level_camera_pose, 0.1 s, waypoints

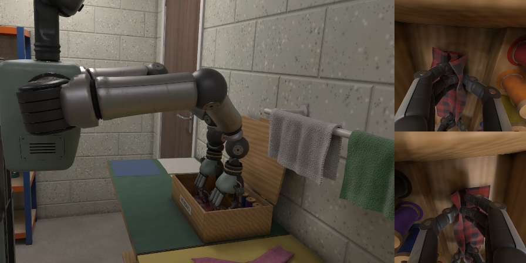R 121 489 1056, -9 100 1, -94 -8 -33, 0, tips 0 -10 145, 23 17 147, 0 6 138, -23 16 146. L 71 491 1206, -7 100 -7, 94 9 33, 0, tips 0 10 145, 23 -16 146, 0 -8 139, -23 -17 146. Base. Camera 527, 1 20 98, 100 -6 0
R530622514491600501406492467000t500500500i500500500m500500500r500500500 L518623551493600493594509533000t500500500i500500500m500500500r500500500 B500500500

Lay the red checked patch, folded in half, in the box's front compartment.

R530622514490600501406491467000t500504498m500495498 Lt500496499m500505497r500499501
